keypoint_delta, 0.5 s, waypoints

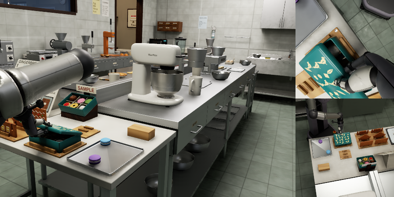R -364 364 916, 45 31 84, -14 95 -27, 0, tips 13 30 105, 18 43 106, 4 42 103, -11 41 101. Base. Camera 441, 1 25 97, 100 -4 0

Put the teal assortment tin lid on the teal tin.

R495485499497527494489545479t500493500i500510500m500508500r500509500 B500500500
